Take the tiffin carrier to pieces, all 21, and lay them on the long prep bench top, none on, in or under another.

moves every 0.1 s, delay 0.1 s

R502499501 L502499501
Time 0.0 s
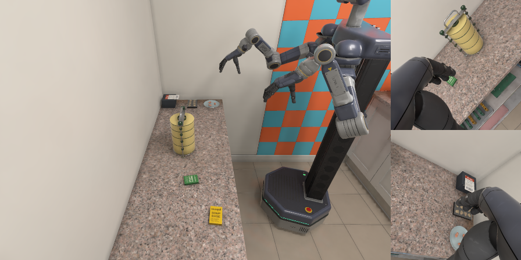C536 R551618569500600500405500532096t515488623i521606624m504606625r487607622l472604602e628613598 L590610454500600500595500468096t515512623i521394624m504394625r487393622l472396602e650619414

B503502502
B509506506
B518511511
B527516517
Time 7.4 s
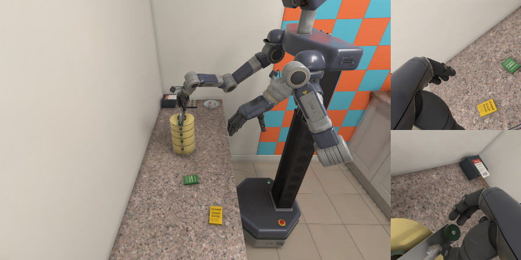C536 R476654522500600500453500588037t515520624i524573626m506573625r490540566l478539560e546628546 L543610399500600500600500497096t515512623i521394624m504394625r487393622l472396602e611619378

hold
hold
Rt500502500i500499500
Rt500506500i500495500m500495500
hold
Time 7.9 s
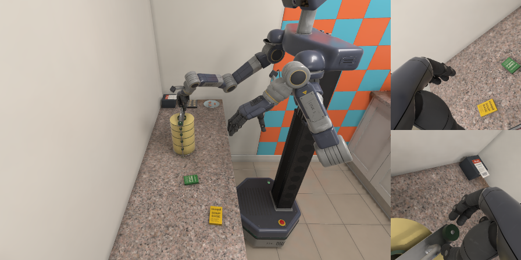C536 R476654522500600500453500588034t515522624i524572626m506572625r490540566l478539560e546628546 L543610399500600500600500497096t515512623i521394624m504394625r487393622l472396602e611619378

Rt500505500i500494500
Rt500504500i500494500m500495500
Rt500504500i500494500
Rt500502500i500494500m500495500
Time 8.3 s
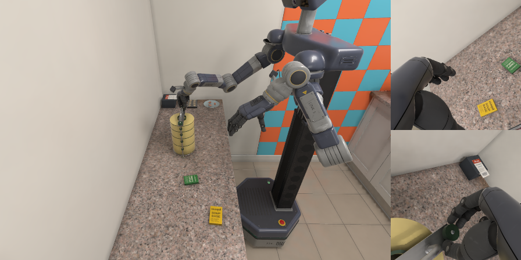C536 R476654522500600500453500588022t515528625i524564626m506565625r490540566l478539560e546628546 L543610399500600500600500497096t515512623i521394624m504394625r487393622l472396602e611619378

Rt500499500i500496500m500495500
Ri500499499m500495500
Rt500503499i499497499m500500499
Rt501512497i499494498m500498498r500500498l501500498
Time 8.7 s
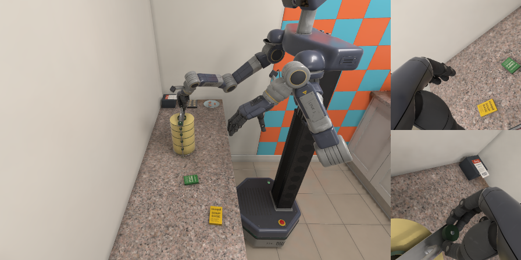C536 R476654522500600500453500588021t515526625i524563625m506562625r490540566l478539560e546628546 L543610399500600500600500497096t515512623i521394624m504394625r487393622l472396602e611619378

Rt502518495i498491497m500495497r500500497
Rl501500497
Ri498490498m499493498r500500497l501500497
R501499501500495500500t501516496r500500497
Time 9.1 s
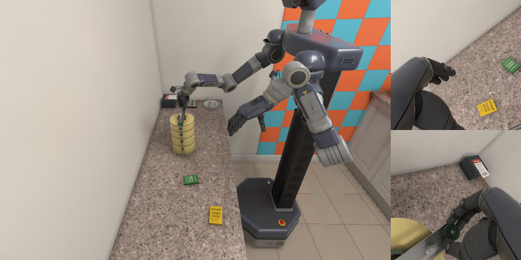C536 R476654522500600500453500588018t515529624i524562626m506562625r490540563l479539557e546628546 L543610399500600500600500497096t515512623i521394624m504394625r487393622l472396602e611619378

R501499501500487500500i499490497r500500497l501500497
R502499501500483500500r500500497
R502499501500481500500t500518494i499490496l500500498
R501499501500481500500t498520493i498488496m500493497r500501497l500500498e505507517
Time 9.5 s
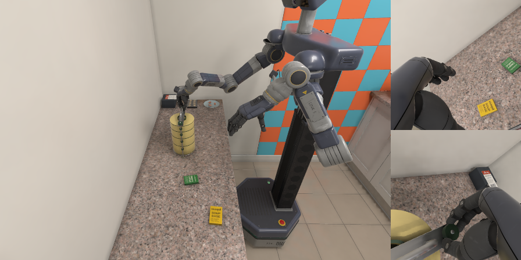C536 R477654522500600500434500575017t518529624i524562626m505561625r490540560l479539554e549632551 L543610399500600500600500497096t515512623i521394624m504394625r487393622l472396602e611619378

R501499501499481500500t497521493i498487496l500501498
R501499501499481500500
R501499501500481501500t496521493r499501499l500501499
R500499500500481501500i497486495l500501499
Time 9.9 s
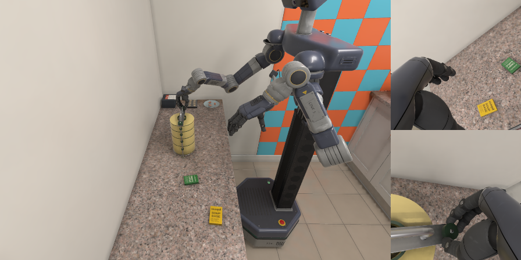C536 R477654523500600500415500553015t518530624i524563626m505559624r490541557l479540552e552635558 L543610399500600500600500497096t515512623i521394624m504394625r487393622l472396602e611619378

R500499499499481500500
R500499499499481500500t496520493i498485495m501497498r500501499l500501499
R501499499500480500500
R501499499500480500500t494520493r500501499
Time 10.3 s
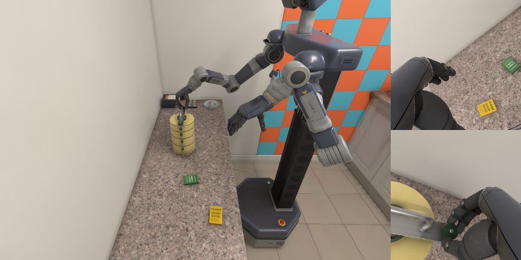C536 R476654523500600500404500527015t518531624i524564626m506558624r490542556l478541551e555637563 L543610399500600500600500497096t515512623i521394624m504394625r487393622l472396602e611619378

R502499499499480500500
R502499499499481500500e504500513
R502499500500481500500t501518494m499492497r500501500
R503499501500481500500
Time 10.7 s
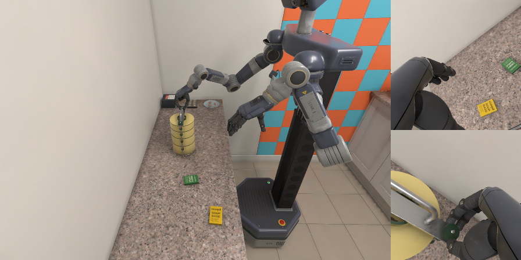C536 R476654522500600500400500497015t510532623i525562626m506562625r490542556l478542551e557638568 L543610399500600500600500497096t515512623i521394624m504394625r487393622l472396602e611619378

R503499501499481500500t505517494i497487495
R503499501500481500500
R503499501500482500500
R502499501499482499500t505518494
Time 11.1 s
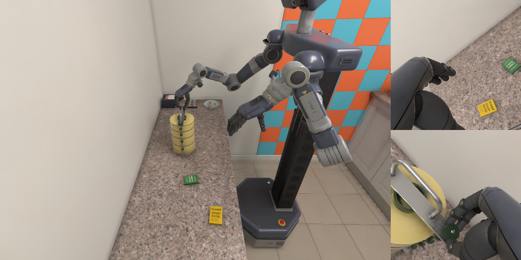C536 R476654522499600500404499472015t511532623i524562626m506562625r490543556l478542551e558638571 L543610399500600500600500497096t515512623i521394624m504394625r487393622l472396602e611619378

R502499500500481499500
R502499500500481500500
R503499500499481500500
R503499500500482499500
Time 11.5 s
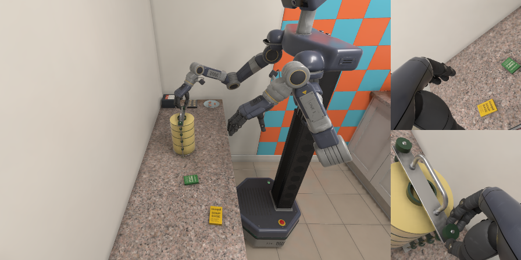C536 R476654523499600500418499443015t512531624i524562626m506561625r490543556l478542551e557636574 L543610399500600500600500497096t515512623i521394624m504394625r487393622l472396602e611619378

R503499500500482499500t506518494i497486495
R503499500500486499500
hold
hold
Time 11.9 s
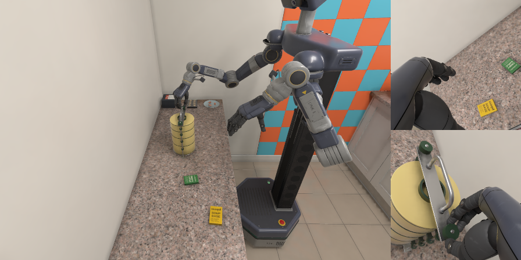C536 R476654523500600500430500428015t513531624i523563626m506561624r490543556l478542551e556634575 L542610399500600500600500497096t515512623i521394624m504394625r487393622l472396602e611619378

hold
Rt502509498i499493498m500497499
Rt500499500i500501500m500501500
R503499500500500500500t500498500i500502500m500502500
Rt500497500i500503500m500503500
Rt500497500i500503500m500503500
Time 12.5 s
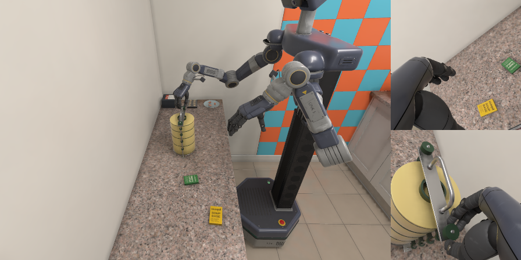C536 R476654522499600500431500428021t513528624i523565626m506563625r490543556l478542551e556634575 L543610399500600500600500497096t515512623i521394624m504394625r487393622l472396602e611619378

Rt501494500i500507500m500508500r500499502l500499501
Rm500508500r500497504l500499503
Rt502496500m501505500r500498506l501497504
Rr500499504l501499505
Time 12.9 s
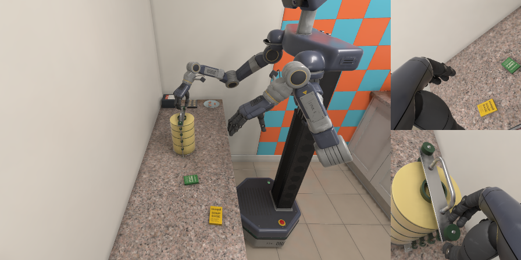C536 R477654522500600500430500428034t514523624i524572626m506571625r490540560l478540554e556634575 L543610399500600500600500497096t515512623i521394624m504394625r487393622l472396602e611619378

hold
R501500501499505500500i500499499r500500502l500500503
R501500501499512500500r500500502e503502501
R501501501500522500500r500500502l500500502
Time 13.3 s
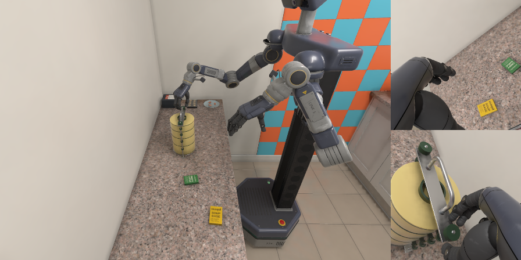C536 R476654522500600499424500435034t515522624i523571625m507571625r490540563l479539558e557635575 L543610399500600500600500497096t515512623i521394624m504394625r487393622l472396602e611619378

R502500501501533500500r500500502l500500502
R502499501500538500500r500500502
R501499501500538500500
R501500501500537500500
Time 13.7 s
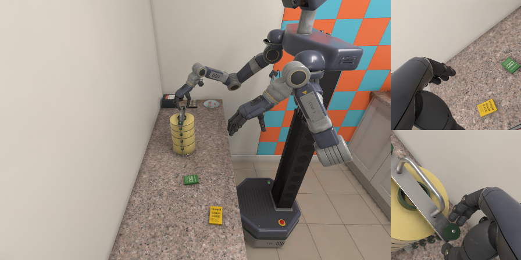C536 R477654523500600499403500476034t515522624i523571625m507571625r490540565l478539560e558637572 L543610399500600500600500497096t515512623i521394624m504394625r487393622l472396602e611619378

R501500501500536500500
R501500501500534500500
R501499501501533500500e486491482
R501499501501532500500
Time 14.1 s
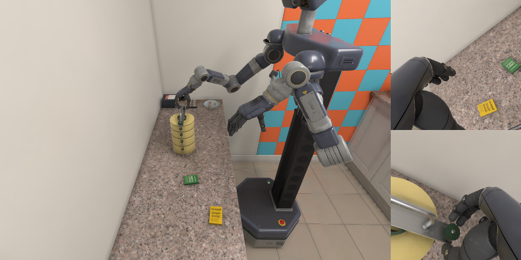C536 R477654522500600500406500535034t515522624i523571625m507571625r490540566l478539560e554637562 L543610399500600500600500497096t515512623i521394624m504394625r487393622l472396602e611619378

R500499501500531500500
R501499500500530500500
R502499500500529500500
R501499501500527500500
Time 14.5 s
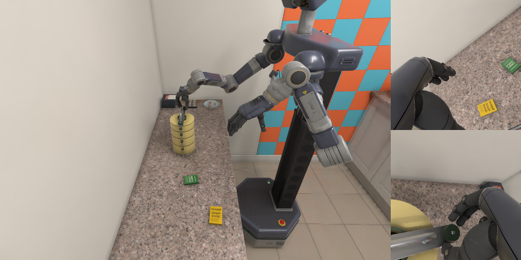C536 R477654522500600500432500574034t515522624i523571625m507571625r490540566l478539560e549632552 L543610399500600500600500497096t515512623i521394624m504394625r487393622l472396602e611619378

R501500501500525500500
R502500501500518500500
R502499501500508500500
hold
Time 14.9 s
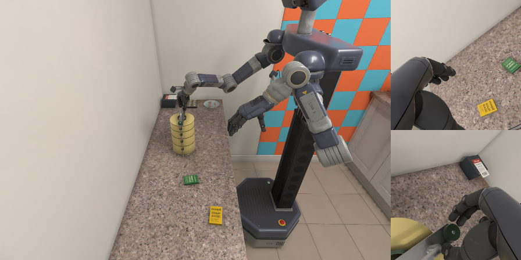C536 R477654522500600500454500589034t515522624i523571625m507571625r490540566l478539560e546629546 L543610399500600500600500497096t515512623i521394624m504394625r487393622l472396602e611619378

hold
Rt500504500i500496500m500496500
hold
Rm500496500
Rt500503500i500497500m500496500
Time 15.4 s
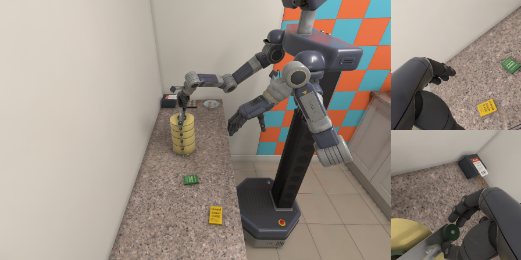C536 R477654522500600500455500589028t515525624i524568625m507568625r490540566l478539560e546629546 L543610399500600500600500497096t515512623i521394624m504394625r487393622l472396602e611619378

Rt500503500i500497500m500496500
Ri500497500m500496500
Rt500503500i500496500m500496500
Rt500499500m500498500
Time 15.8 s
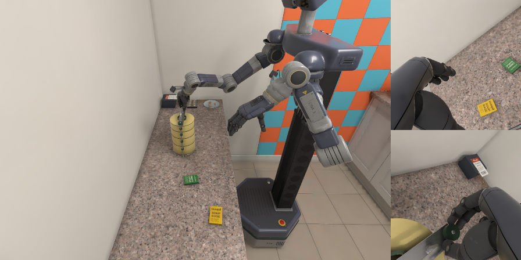C536 R477654522500600500454500589021t515528624i524564625m507564625r490540566l478539560e546629546 L543610399500600500600500497096t515512623i521394624m504394625r487393622l472396602e611619378

R501500501500495500500t500500501i500501500m499500500
R501500501500487500500t501507499i500499500m500497499r500500499l500500499
R501500501500482500500t501514496i499495498m500494497r500500497l501500497e504506516
R501499501500481500500t501517495i499493498m500492497
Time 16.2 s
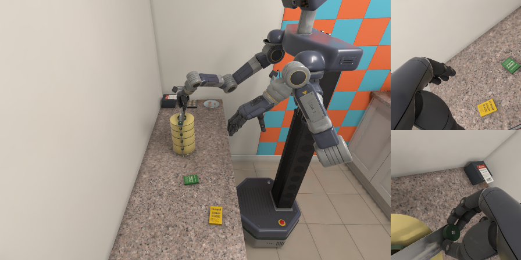C536 R477654522500600500443500582020t516528625i524564625m506563625r490540565l478539559e547630548 L543610399500600500600500497096t515512623i521394624m504394625r487393622l472396602e611619378

R501499502500482500500i499493498r500500497l501501497
R501499502500482500500t499511497i499495499m499493498r500500497l501500497
R501498501499481500500l500500498
R501499501499481500500t499513497i499494499r500500497l500500498
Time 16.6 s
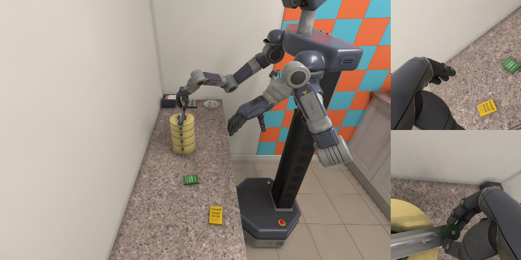C536 R477654522500600500420500560018t516529624i523563625m506562625r490540561l479539555e551634556 L543610399500600500600500497096t515512623i521394624m504394625r487393622l472396602e611619378

R501499501500481500500t499511497i500495499m500494498l500500498
R502499501500481500500r500501497l500501498
R502499501500481500500l500501498
R501499501499481500500t498511497
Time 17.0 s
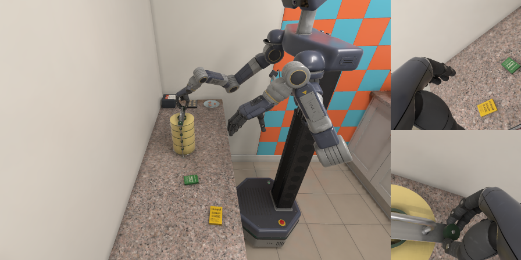C536 R477654522500600500406500534018t516529624i524563625m506562625r490541558l479540553e554637562 L543610399500600500600500497096t515512623i521394624m504394625r487393622l472396602e611619378

R501499501499481500500t498513496i499494498m500493497r500501498l500501499
R501499502500482501500t498511497i499495498m500494497l500501499e505501514
R501499502500482501500r499501499
R502499501499481500500t499512497r499502499
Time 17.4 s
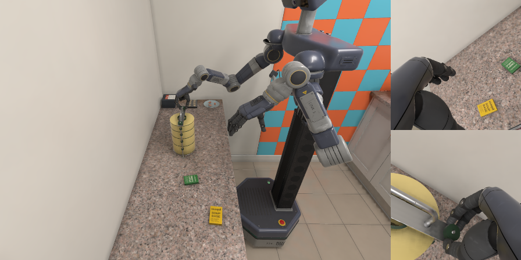C536 R476654522500600500400500506018t515529624i524562625m506562625r490542556l478541551e556638567 L543610399500600500600500497096t515512623i521394624m504394625r487393622l472396602e611619378

R501499501499481500500t499514496m500492497
R501499501500481500500t499512497m500493498
R502499501500482500500t499511497i499496499
R502499501500482500500
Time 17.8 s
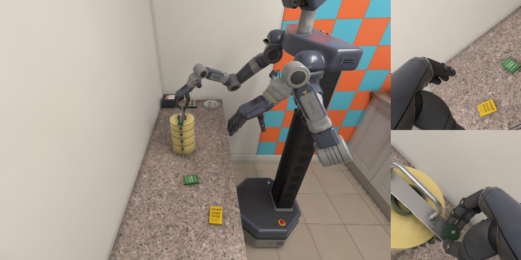C536 R477654522500600500403500477018t515529624i524562625m506563625r490543556l478541551e558638571 L543610399500600500600500497096t515512623i521394624m504394625r487393622l472396602e611619378

R501499502500481500500m500493497
R501499502499481500500t500512496i499494498m500492496
R501499502499481500500t499512497m500492497
R502499502500481500500t500513496
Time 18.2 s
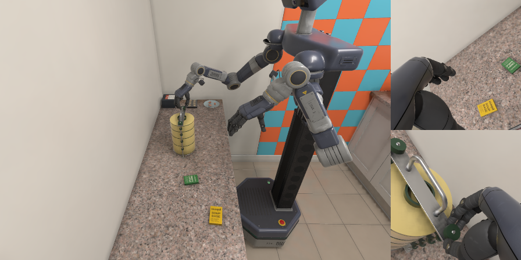C536 R476654522500600500412500453018t515529624i524562625m506562625r490543556l478541551e558637573 L543610399500600500600500497096t515512623i521394624m504394625r487393622l472396602e611619378

R502499501500481500500t499515496i499493498m500491497
R501499501500481500500t500516495
R501499502500487500500t499513496i499494498m499492496
R502499502500495500500t499511497i499495499m499493497
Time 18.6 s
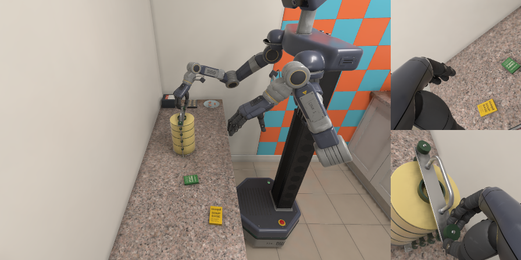C536 R476654522500600500430500429017t515530624i524562625m507562625r490543556l478541551e556634575 L543610399500600500600500497096t515512623i521394624m504394625r487393622l472396602e611619378

Ri499496499
Rt499512497i499495499m500492497
Rt499513496i499494498
R501499501t500506498i500497499m500496498
Rt500499500i500500499m499500500
Rt500498500i500502500m500502500
Rt500497500i500503500m500503500
Rt500496500i500504500m500504500
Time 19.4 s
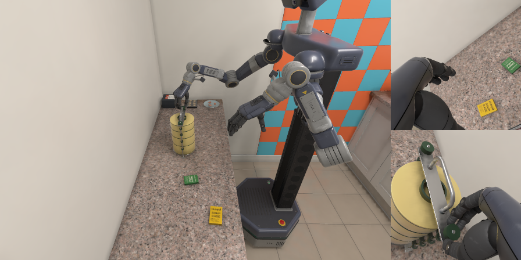C536 R476654522500600500430500429021t515528624i524564625m506564625r490543556l478541551e556634575 L543610399500600500600500497096t515512623i521394624m504394625r487393622l472396602e611619378

Rt500495500i500506500m500507500r500498502l500499502
Rr500499504l500499503
Rr500498507
Rl501499505
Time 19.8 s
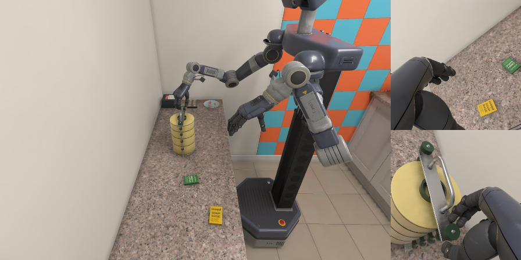C536 R476654522500600500430500429033t515523624i524570625m506571625r490542559l478541553e556634575 L543610399500600500600500497096t515512623i521394624m504394625r487393622l472396602e611619378

Ri500501500r500500504
R502500501500504500500r500500502l500500503
R502500501500512500500r500500502l500500502e504503502
R501500501500523500500
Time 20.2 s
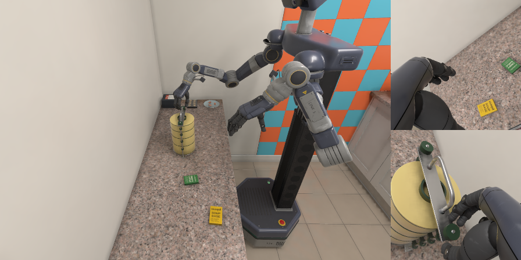C536 R476654522500600500428500430034t515522624i524571625m506572625r490541564l478540557e556634575 L543610399500600500600500497096t515512623i521394624m504394625r487393622l472396602e611619378

R501500502500533500500r500500502
R502500501500537500500r500499501l501500501
R501499500500537500500
R500499500500537501500
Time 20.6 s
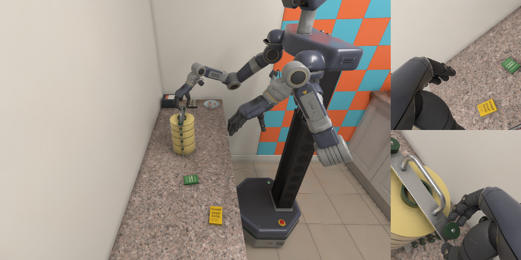C536 R477654523501600500403501475034t515522624i524571625m506572625r490540566l479540559e558638571 L543610399500600500600500497096t515512623i521394624m504394625r487393622l472396602e611619378

R501499500500536500500
R501500501500535500500
R501500501501534500500e487492481
R501500501501532500500e486489481
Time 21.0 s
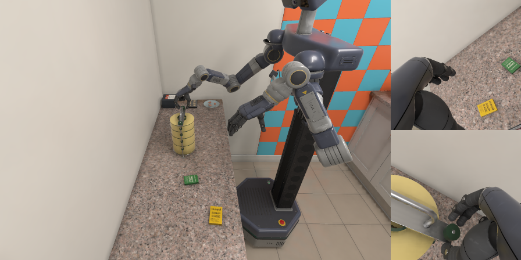C536 R477654522500600499405500530034t515522624i524571625m506572625r490540566l479540559e554636562 L543610399500600500600500497096t515512623i521394624m504394625r487393622l472396602e611619378

R501499501500531500500
R501499500500529500500
R501500500500528500500
R501499501500527500500
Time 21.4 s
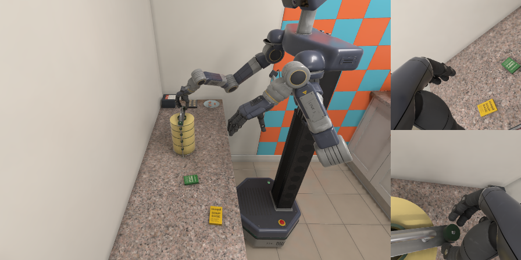C536 R476654522500600500428500570034t515522624i524571625m506572625r490540566l479540559e549632553 L543610399500600500600500497096t515512623i521394624m504394625r487393622l472396602e611619378

R502499501500526500500
R502499501500519500500
R501499501500508500500
hold
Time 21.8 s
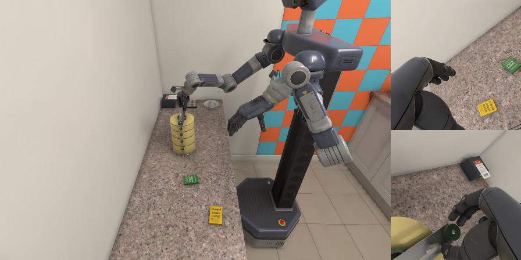C536 R477654522500600500455500589034t515522624i524571625m506572625r490540566l479540559e546628546 L543610399500600500600500497096t515512623i521394624m504394625r487393622l472396602e611619378

Rm501499500
Rt500504500i500496500m501495500
hold
Rt500504500i500496500m500495500
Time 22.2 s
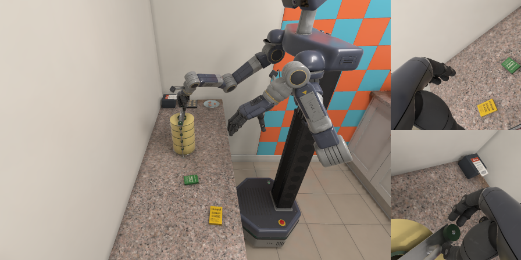C536 R477654522500600500455500589030t515524624i524570625m507569625r490540566l479540559e546628546 L543610399500600500600500497096t515512623i521394624m504394625r487393622l472396602e611619378

Rt500504500i500496500m500495500
Ri500496500m500495500
Rt500504500i500496500m500495500
Rt500499500i500496500m500499500
